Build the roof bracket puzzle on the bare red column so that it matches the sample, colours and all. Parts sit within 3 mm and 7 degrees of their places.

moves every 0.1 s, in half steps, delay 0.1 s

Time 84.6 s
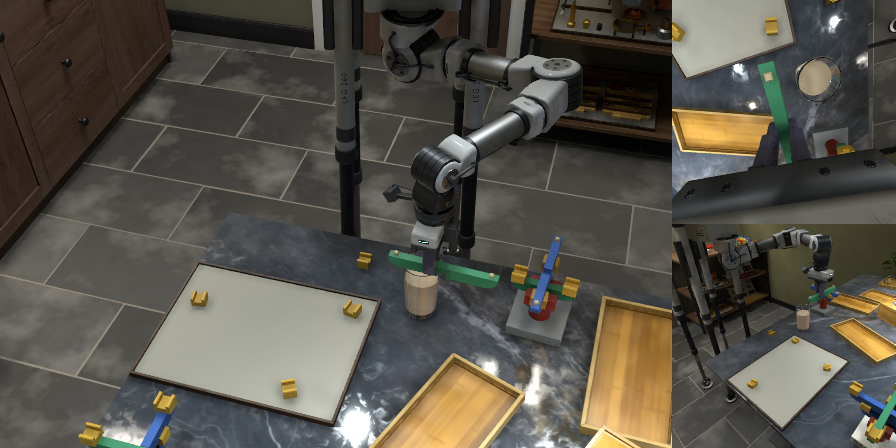C543 R538785533499600500536500593015e598731598

R607498522501502497500
R606502527
R608506528500502500500
R608508526
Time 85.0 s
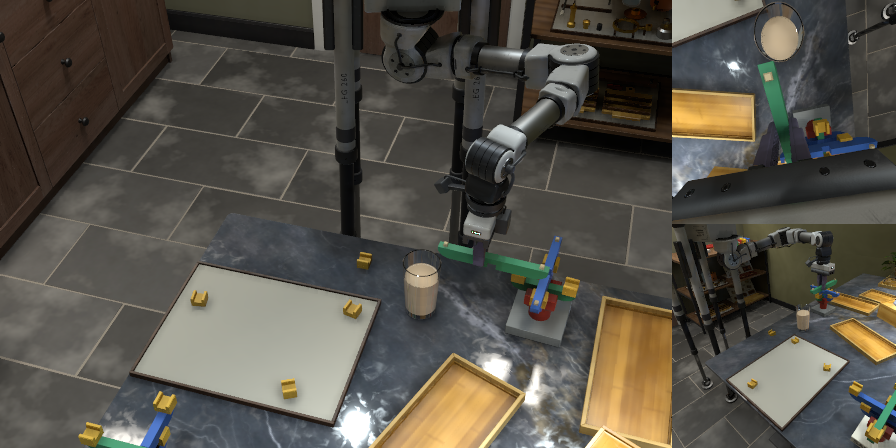C543 R561785538500600500537500593015e609732612

R605516525500502500500
R596526525
R573536519
R544542511
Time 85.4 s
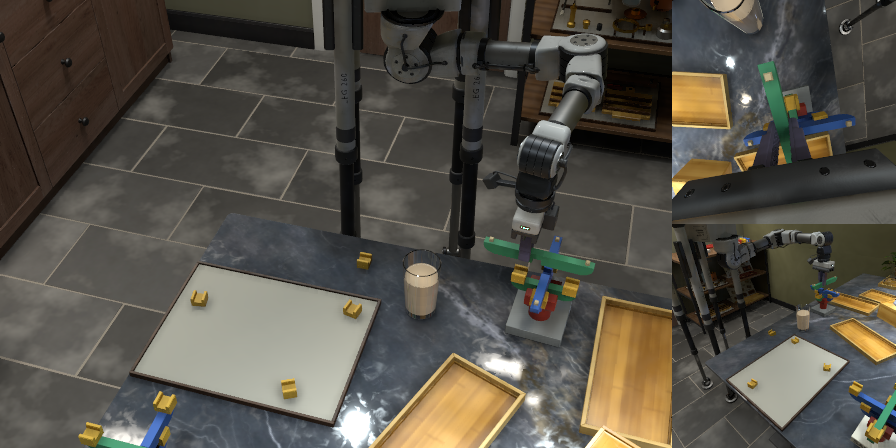C543 R583789543500600500538500593015e616735626

R520534503
R505522502
R500510500
hold
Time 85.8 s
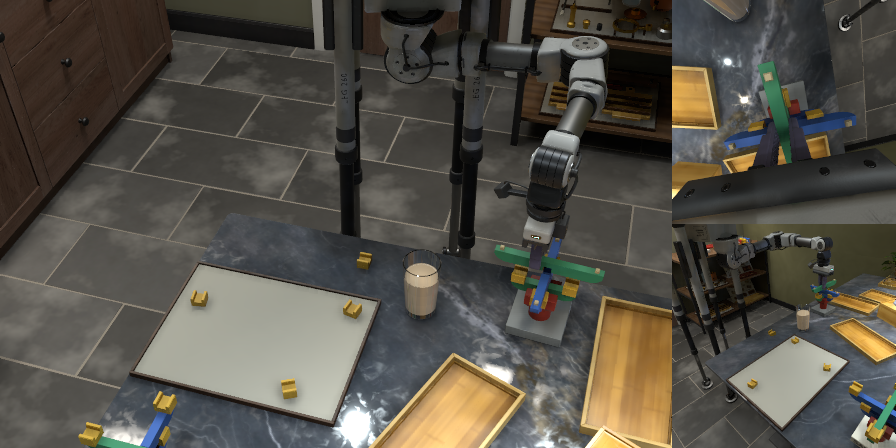C543 R586796544500600500538500593015e618739629

R500500500
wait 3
R500506500
R500512500
R500516500
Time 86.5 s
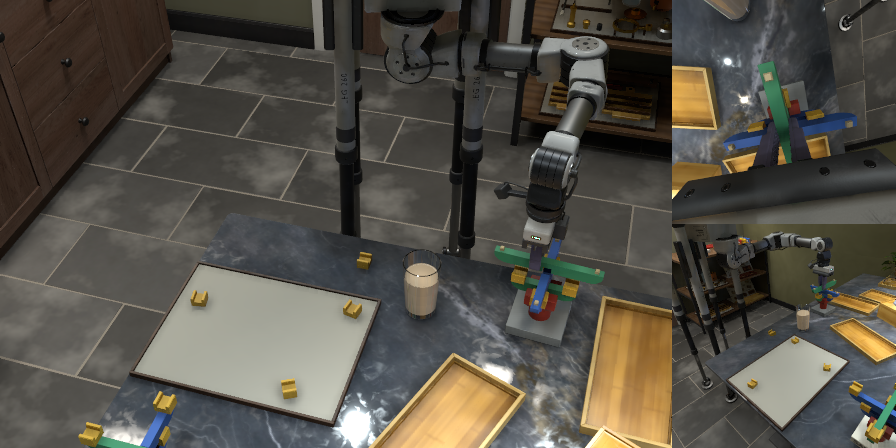C543 R587796544500600500538500593015e618739629

R500514500
R500508500
hold
R500500500
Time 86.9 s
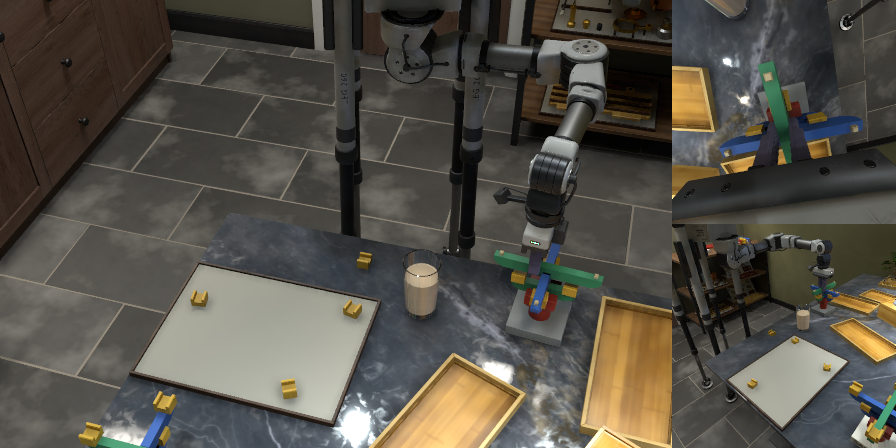C543 R587799544500600500538500593015e618741629

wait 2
R500506500500502500500
R500512500
R498516501
R498516501
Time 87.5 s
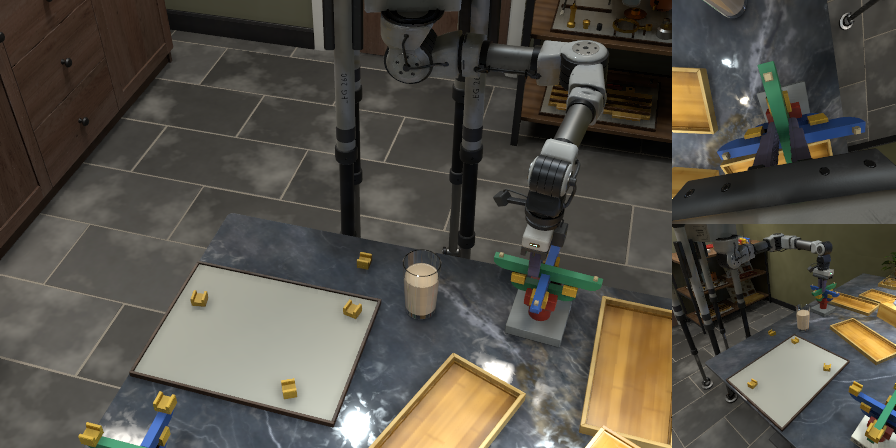C543 R587801544500600500539500592015e618741629

R500512500
R500508500
hold
hold
hold
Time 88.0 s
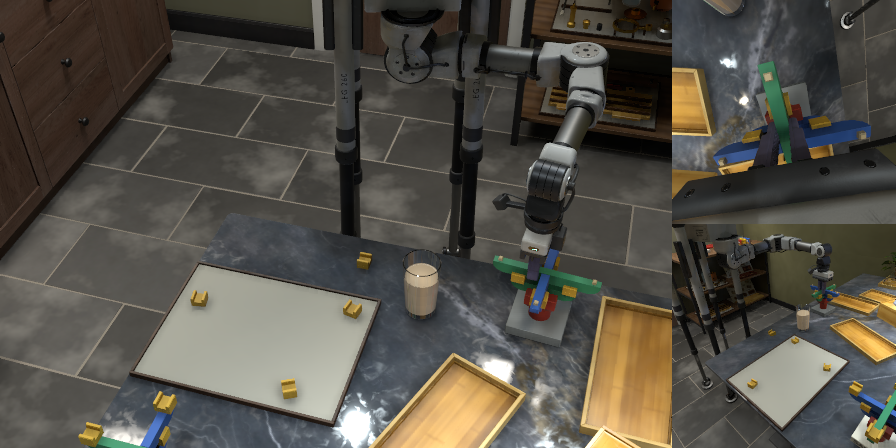C543 R586803544500600500539500592015e618742629

R500502500500500500515
R500502500500500500513
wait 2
R500502500
hold
R500492500
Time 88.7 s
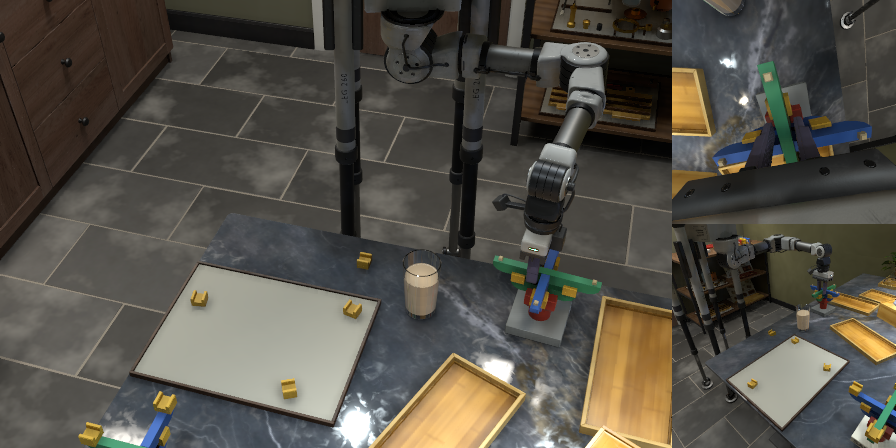C543 R586803544500600500539500592028e618743629

R501476502
R496458505500500500518
R489442510
R470444524
